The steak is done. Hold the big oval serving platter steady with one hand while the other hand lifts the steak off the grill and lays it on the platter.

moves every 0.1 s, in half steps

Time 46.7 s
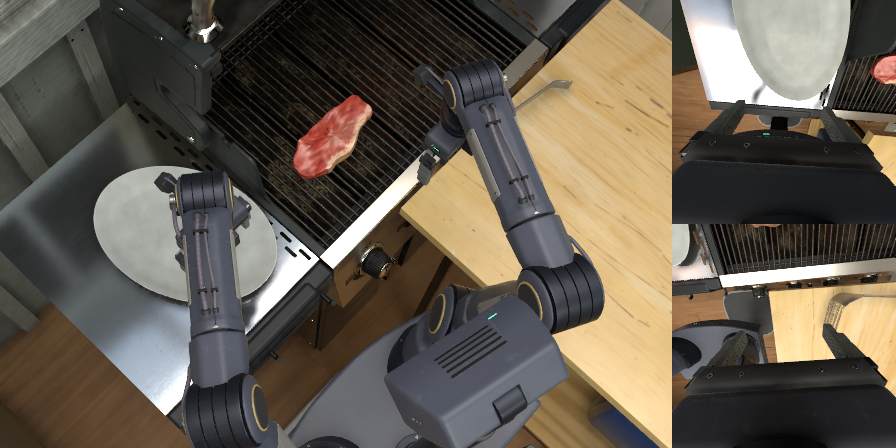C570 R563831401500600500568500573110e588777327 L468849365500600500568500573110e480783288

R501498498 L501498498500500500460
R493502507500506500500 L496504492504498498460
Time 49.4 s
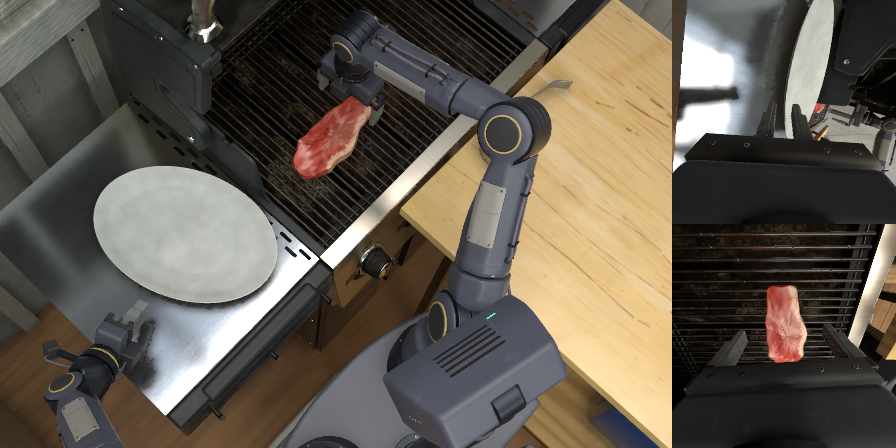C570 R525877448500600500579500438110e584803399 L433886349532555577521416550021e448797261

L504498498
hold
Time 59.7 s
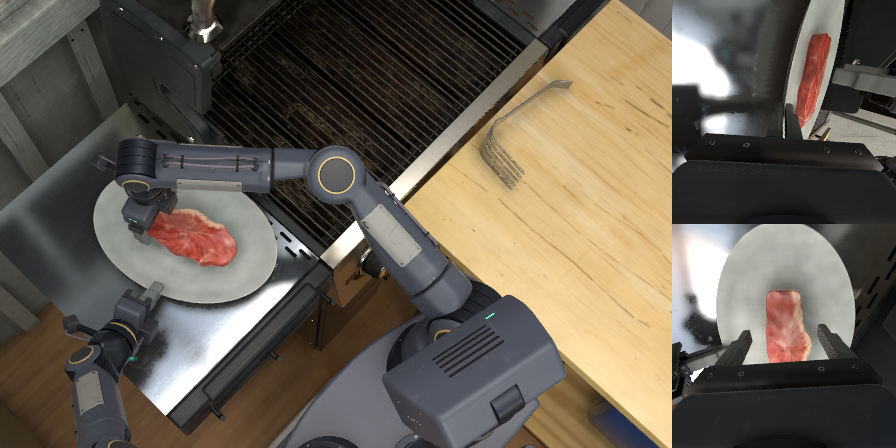C570 R438880391500600500538500592096e516828390 L438893361533554577521416550002e443803269

R517412485
R518426483
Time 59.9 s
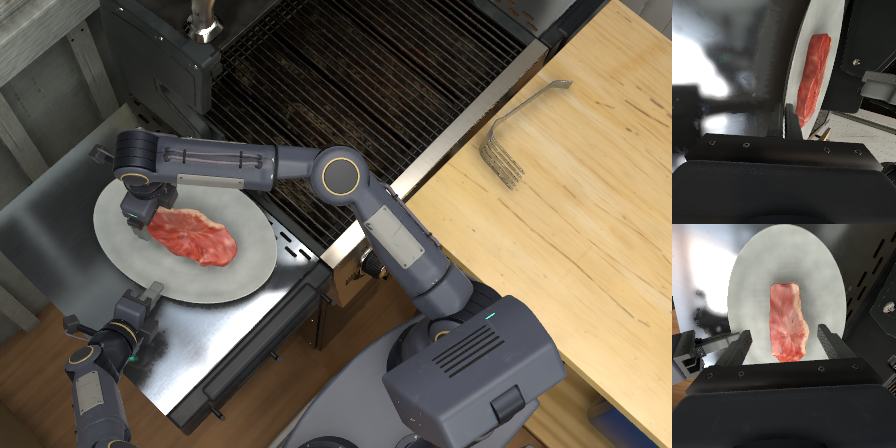C570 R440870389500600500538500592096e517823388 L438893361533554577521416550002e443803269

R520444485
R517460485
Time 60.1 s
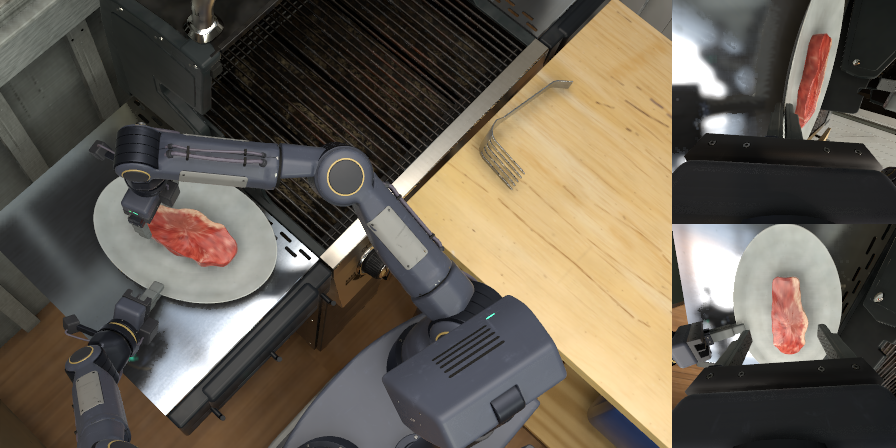C570 R442864388500600500539500592096e519820387 L438893361533554577521416550002e443803269

R512476489
R506490494
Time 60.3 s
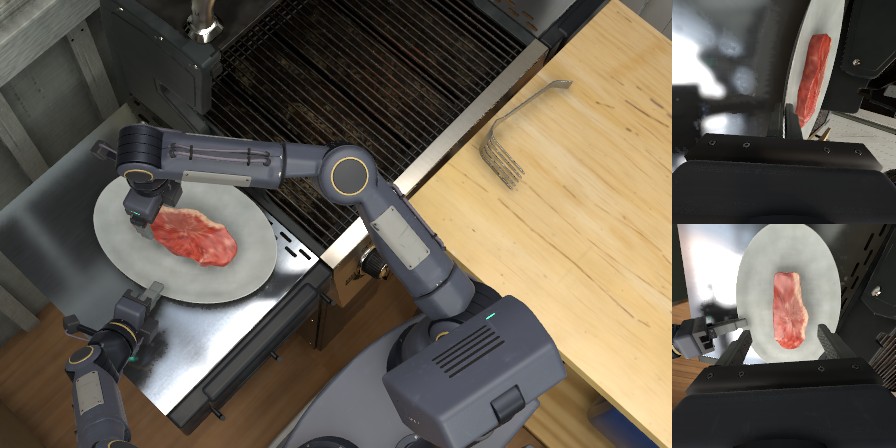C570 R443861387500600500539500592096e520818387 L438893361533554577521416550002e443803269

hold
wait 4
R504500501
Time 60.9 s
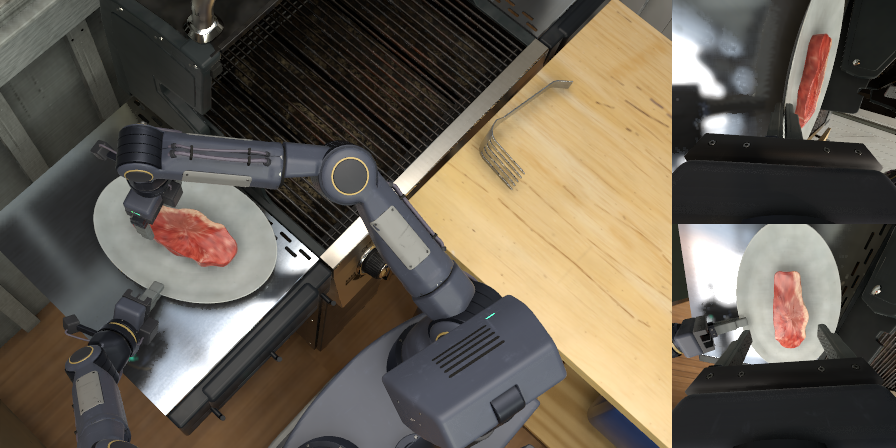C570 R443861387500600500539500592096e520818387 L438893361533554577521416550002e443803269

hold
hold
